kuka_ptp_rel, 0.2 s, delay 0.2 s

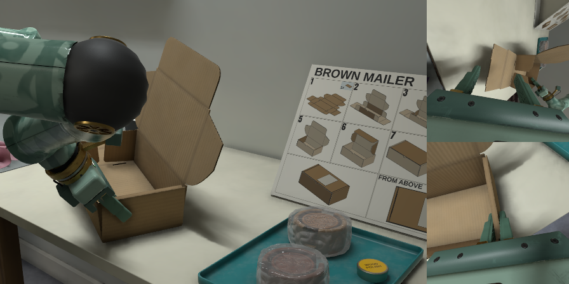R joints 98 36 -118 132 52 -88 145, 462 -109 836, 62 12 -77, -2 -98 -17, 9. L joints 102 84 -103 101 145 -57 18, 502 364 923, 36 -63 -69, -3 -74 67, 70. Torso joints 257. Base. Camera 219 -890 1196, 46 84 -28, 88 -47 0

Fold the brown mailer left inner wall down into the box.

R: PTP_REL {A1 -0.55, A2 3.42, A3 -0.17, A4 0.62, A5 -3.36, A6 3.56, A7 -1.32}
R: GRIP(0.0)
L: PTP_REL {A1 -5.19, A2 -2.56, A3 -0.09, A4 -2.38, A5 6.53, A6 2.06, A7 -7.31}
